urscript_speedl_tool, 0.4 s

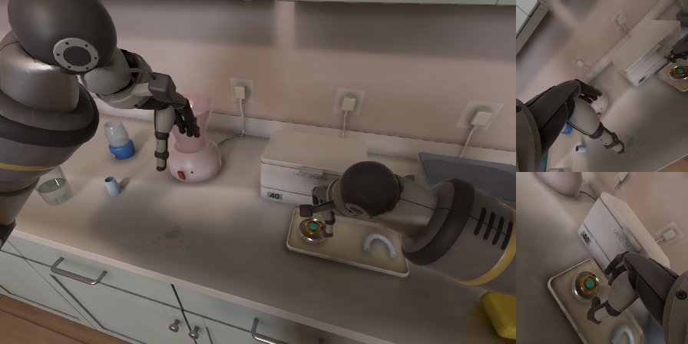R 128 398 343, 0 100 0, -7 0 100, 30, tips 13 10 91, 13 68 91, 5 37 62, -8 34 55, -18 32 49. L -125 211 334, 0 100 0, -28 0 -96, 81, tips 13 10 103, 18 -89 104, 3 -90 105, -11 -90 102, -24 -88 86. Camera 455, 0 62 79, 100 0 0

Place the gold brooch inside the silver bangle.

speedl(in_tool([-0.041, -0.112, -0.097, 0.00, 0.00, 0.00]), a=5) # right
rq_move(138) # right
set_thumb([0.000, -0.013, 0.014]) # right
set_index([-0.001, 0.011, 0.015]) # right
set_middle([0.000, 0.000, 0.000]) # right
set_ring([0.000, -0.003, 0.003]) # right
set_little([0.000, 0.000, 0.000]) # right
speedl(in_tool([0.000, 0.000, 0.000, 0.00, 0.00, 0.00]), a=5) # left
rq_move(0) # left
set_thumb([0.000, 0.000, 0.000]) # left
set_index([0.000, 0.000, 0.000]) # left
set_middle([0.000, 0.000, 0.000]) # left
set_ring([0.000, 0.000, 0.000]) # left
set_little([0.000, 0.000, 0.000]) # left
